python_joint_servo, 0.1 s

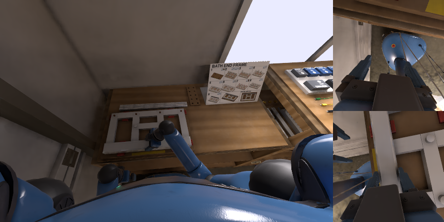R joints -36 -2 119 24 -98 -47, 340 89 870, -1 50 -86, 100 1 0, 55. L joints 3 -44 141 0 -97 -3, 175 220 806, 0 0 -100, 0 -100 0, 94. Torso joints 650. Base. Head -4 56. Camera 102 -5 1563, 56 -4 -83, -7 -100 0
right.servo_j([-0.635, -0.031, 2.081, 0.426, -1.709, -0.817])
right.gripper.move(0.055)
left.servo_j([0.048, -0.770, 2.464, 0.001, -1.692, -0.045])
left.gripper.move(0.094)
torso.move(0.650)
base.move(0.000, 0.000, 0.000)
head.move(-0.073, 0.978)

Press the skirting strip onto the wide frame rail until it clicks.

right.servo_j([-0.639, -0.032, 2.090, 0.419, -1.711, -0.816])
right.gripper.move(0.068)
left.servo_j([0.047, -0.772, 2.462, 0.001, -1.689, -0.045])
